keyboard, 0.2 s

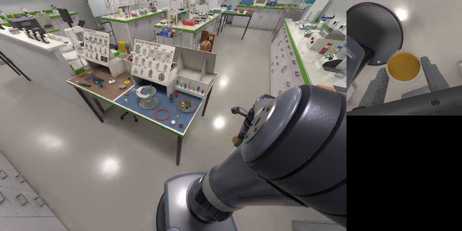R 316 495 276, 0 100 0, 59 0 81, 53. Base. Head -6 49. Camera 751, 0 75 66, 100 0 0

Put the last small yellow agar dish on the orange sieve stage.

> x3 B 5 52 -7.0
